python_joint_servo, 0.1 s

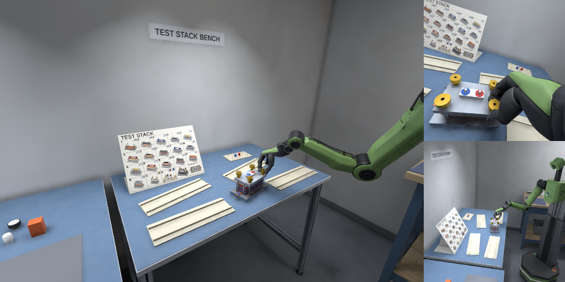R joints 16 16 98 -77 52, 584 -284 111, 21 21 -96, 70 -71 0, 15, tips 7 32 123, 25 59 126, 8 64 125, -10 43 56. Torso joints 790. Base. Camera 539 613 559, 31 -89 -32, -94 -33 1
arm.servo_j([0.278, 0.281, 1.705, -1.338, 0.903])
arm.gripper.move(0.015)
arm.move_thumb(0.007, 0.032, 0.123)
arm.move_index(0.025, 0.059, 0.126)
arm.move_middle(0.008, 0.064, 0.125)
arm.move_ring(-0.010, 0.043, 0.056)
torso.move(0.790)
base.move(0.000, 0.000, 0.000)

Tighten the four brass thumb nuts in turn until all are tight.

arm.servo_j([0.277, 0.285, 1.704, -1.337, 0.914])
arm.gripper.move(0.000)
arm.move_thumb(0.023, 0.061, 0.112)
arm.move_index(0.021, 0.044, 0.119)
arm.move_middle(0.006, 0.046, 0.117)
